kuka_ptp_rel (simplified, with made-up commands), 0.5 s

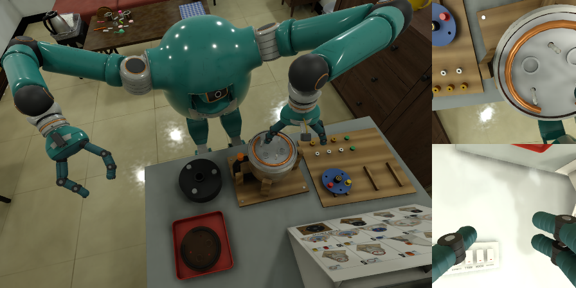R joints 103 131 -59 129 119 -36 -89, 478 -323 322, 75 39 -54, -46 89 0, 50, tips 0 -34 146, 12 33 147, -12 33 147. L joints 141 76 -87 114 -64 96 -39, 437 193 239, 1 7 -100, -26 -96 -7, 126, tips 0 75 145, 12 -74 147, -12 -75 147. Torso joints 376. Base. Camera 745 -34 784, -54 1 -84, 19 97 -11

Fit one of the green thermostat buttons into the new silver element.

R: PTP_REL {A1 0.09, A2 0.07, A3 -0.11, A4 -0.03, A5 0.15, A6 -0.01, A7 -0.18}
R: GRIP(49.6)
L: PTP_REL {A1 -1.83, A2 18.02, A3 1.36, A4 1.20, A5 -1.62, A6 4.90, A7 -34.20}
L: GRIP(92.8)
L: SET_thumb({thumb_x 0.0, thumb_y -18.0, thumb_z 0.0})
L: SET_index({index_x 0.0, index_y 22.5, index_z 0.9})
L: SET_middle({middle_x 0.0, middle_y 22.8, middle_z 0.9})
